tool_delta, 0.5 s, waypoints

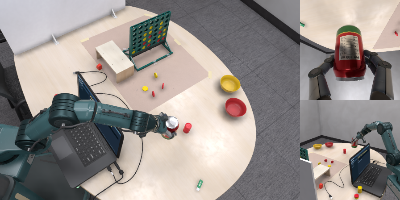R 163 887 436, 60 74 30, -45 0 89, 60, tips 0 -39 122, 10 35 123, -10 35 123. Camera 1079, 8 84 53, 100 -9 0

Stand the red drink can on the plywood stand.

R481688460485500483485t500516499i500487499m500487499
